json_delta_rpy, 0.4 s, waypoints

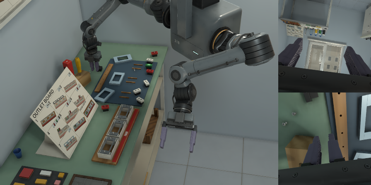R 281 -647 84, 0 0 -100, -65 76 0, 20. L 511 431 420, 66 56 -50, -64 77 0, 94. Base. Camera 1098 1145 1403, -42 -66 -62, -81 58 -7

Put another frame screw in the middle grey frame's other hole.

{"right": {"position": {"x": 2.1, "y": -82.3, "z": -11.3}, "rotation": {"roll": -0.3, "pitch": 0.0, "yaw": 0.0}}, "left": {"position": {"x": 0.0, "y": 0.1, "z": 0.0}}}
